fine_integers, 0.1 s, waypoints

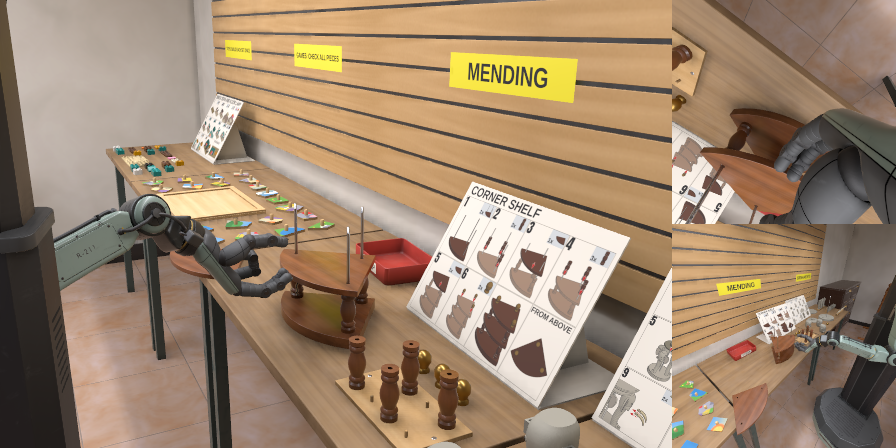R 292 -429 163, 25 -97 6, 12 -3 -99, 49, tips 20 22 148, 31 90 150, 8 90 150, -14 48 80. Base. Camera -853 -311 576, 94 -18 -29, -19 -98 0
29206,-42865,16250,-1520,19875,-20774,4945,1971,2165,14829,3076,9029,14952,849,9013,14984,-1363,4839,7997,0,0,0

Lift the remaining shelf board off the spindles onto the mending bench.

31558,-41734,12056,-3629,19328,-20903,4935,1978,2227,14829,3074,9033,14949,803,8959,14941,-1363,4839,8007,-12,1,11
